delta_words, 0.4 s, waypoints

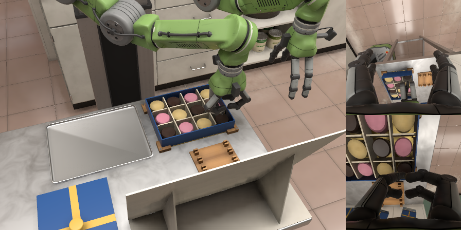R 148 681 628, 0 100 0, 95 0 32, 0, tips 1 0 147, 18 11 108, -18 11 108, -18 -11 109. L 323 596 684, 0 100 0, 16 0 -99, 126, tips 19 73 147, 18 -74 146, -18 -74 146, -18 74 146. Base. Camera 1630, 1 75 67, 100 -1 0

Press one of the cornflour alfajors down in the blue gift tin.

R left 27 down 2 near 6t500499501i500500500m500501501r500500501 L right 0i500500500m500500500r500500500 B500500500
